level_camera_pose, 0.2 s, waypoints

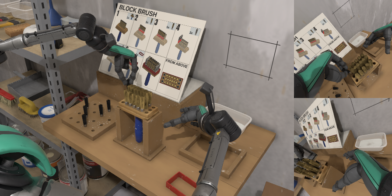R 86 545 756, -79 47 39, 52 17 84, 96, tips 15 -12 123, 21 106 124, 4 106 125, -13 107 122, -28 104 102. L -67 461 854, 8 99 -10, -80 1 -60, 4, tips 15 -36 124, 24 -52 125, 6 -58 125, -10 -43 56, -22 -42 51. Base. Camera 692, -1 53 85, 100 1 0
R522636439421547539552517584096t500500500i500500500m500500500r500500500l500500500 L483615464508599490420501440004t500500500i500500500m500500500r500500500l500500500 B500500500

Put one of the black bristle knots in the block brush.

L483616463508599490420501440000t502489497i498506498m500505498l501501500
